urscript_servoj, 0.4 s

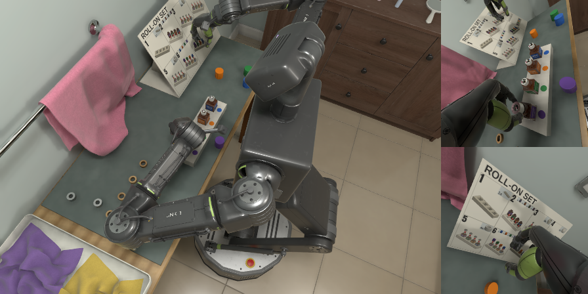R joints 58 105 -53 134 -113 69 -117, 351 -426 983, 0 1 -100, 91 -42 0, 33, tips 15 23 124, 23 71 125, 6 71 125, -10 41 66, -21 39 60. L joints 73 26 -87 137 46 -77 49, 297 -33 895, 7 4 -100, -50 87 0, 11, tips 16 -29 124, 16 -65 125, 6 -45 63, -10 -42 56, -22 -42 51. Torso joints 380. Base. Camera 95 491 1836, 7 -49 -87, -97 -25 6
servoj([1.0108, 1.8336, -0.9295, 2.3344, -1.9638, 1.2071, -2.0477]) # right
rq_move(168) # right
set_thumb([0.015, 0.023, 0.124]) # right
set_index([0.023, 0.071, 0.125]) # right
set_middle([0.006, 0.071, 0.125]) # right
set_ring([-0.010, 0.041, 0.066]) # right
set_little([-0.021, 0.039, 0.060]) # right
servoj([1.2806, 0.4523, -1.5150, 2.3855, 0.7983, -1.3361, 0.8585]) # left
rq_move(226) # left
set_thumb([0.016, -0.029, 0.124]) # left
set_index([0.016, -0.065, 0.125]) # left
set_middle([0.006, -0.045, 0.063]) # left
set_ring([-0.010, -0.042, 0.056]) # left
set_little([-0.022, -0.042, 0.051]) # left
set_torso([0.380])
set_base([0.000, 0.000, 0.0000])

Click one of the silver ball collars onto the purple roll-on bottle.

set_index([0.024, 0.070, 0.125]) # right
set_middle([0.006, 0.071, 0.126]) # right
set_ring([-0.010, 0.041, 0.065]) # right
set_little([-0.021, 0.039, 0.059]) # right
servoj([1.2873, 0.4515, -1.5072, 2.3882, 0.8076, -1.3409, 0.8594]) # left
rq_move(255) # left
set_thumb([0.017, -0.045, 0.119]) # left
set_index([0.017, -0.049, 0.120]) # left
set_middle([0.006, -0.044, 0.063]) # left
set_ring([-0.011, -0.042, 0.056]) # left
set_little([-0.021, -0.042, 0.051]) # left
set_base([0.000, 0.000, 0.0001])
